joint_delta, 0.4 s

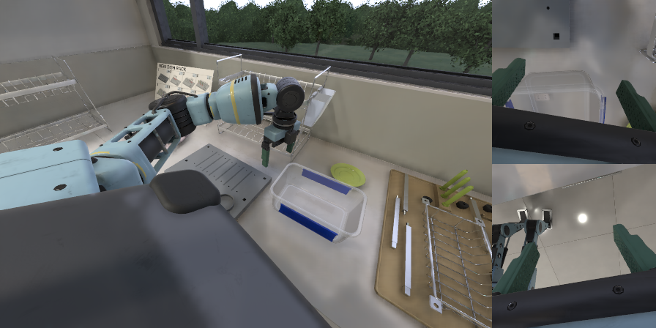R joints 125 79 -74 123 108 -111 36, 354 -383 1107, 0 1 -100, 20 -98 -1, 90. L joints 105 53 -74 96 85 -100 129, 524 315 983, 0 0 -100, 100 -5 0, 110. Torso joints 434. Base. Head 49 43. Camera 154 60 1350, 48 55 -68, 75 -66 0

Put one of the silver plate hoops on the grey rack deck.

R500501500499499500498500 L500499500500500500501500 B503483476
